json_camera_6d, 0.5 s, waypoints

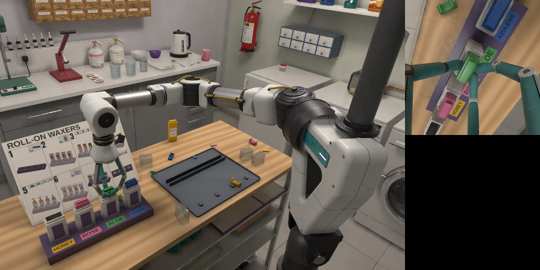R -313 192 980, -9 86 51, 59 46 -67, 13, tips 0 -22 198, 8 4 197, -5 5 198. Base. Camera 811, 6 -87 -49
{"arm": {"position": [-0.313, 0.192, 0.980], "rotation": [0.804, -0.239, 0.545, 0.588, 0.457, -0.667], "gripper": 0.013, "thumb": [0.000, -0.022, 0.198], "index": [0.008, 0.004, 0.197], "middle": [-0.005, 0.005, 0.198]}, "base": [0.000, 0.000, 0.000]}

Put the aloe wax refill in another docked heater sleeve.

{"arm": {"position": [-0.313, 0.197, 0.983], "rotation": [0.804, -0.239, 0.545, 0.588, 0.457, -0.667], "gripper": 0.000, "thumb": [0.000, 0.004, 0.189], "index": [0.004, -0.011, 0.192], "middle": [0.001, -0.014, 0.191]}, "base": [0.000, 0.000, 0.000]}
